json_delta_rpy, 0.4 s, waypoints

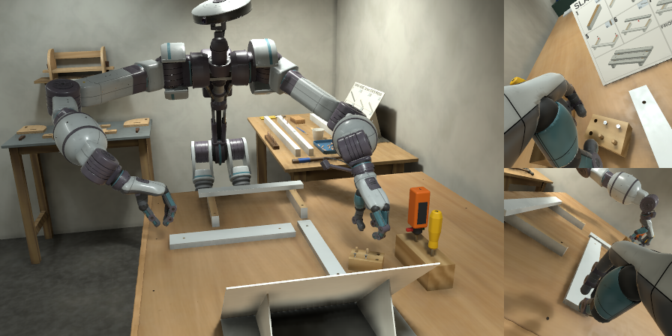R 739 -271 879, 0 20 -98, 0 98 20, 8, tips 22 44 154, 30 73 155, 6 72 154. L 1001 308 889, 0 0 -100, -97 -25 0, 28, tips 24 -23 135, 25 -88 135, 8 -55 93. Base. Camera 2153 -199 1496, -94 15 -31, 16 99 -3

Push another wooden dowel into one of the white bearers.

{"right": {"position": {"x": -0.2, "y": 0.3, "z": 0.0}, "thumb": {"thumb_x": -0.2, "thumb_y": 0.1, "thumb_z": 0.0}, "index": {"index_x": 0.0, "index_y": 0.1, "index_z": 0.0}, "middle": {"middle_x": 0.0, "middle_y": -0.6, "middle_z": 0.0}}, "left": {"position": {"x": 0.5, "y": 0.1, "z": -17.4}, "grip": 0.10, "thumb": {"thumb_x": -0.3, "thumb_y": -10.7, "thumb_z": -2.5}, "index": {"index_x": 0.3, "index_y": 9.5, "index_z": -0.1}, "middle": {"middle_x": 0.0, "middle_y": 0.0, "middle_z": -0.1}}, "base": {"forward": -0.1, "left": -0.2, "turn_left": 0.0}}
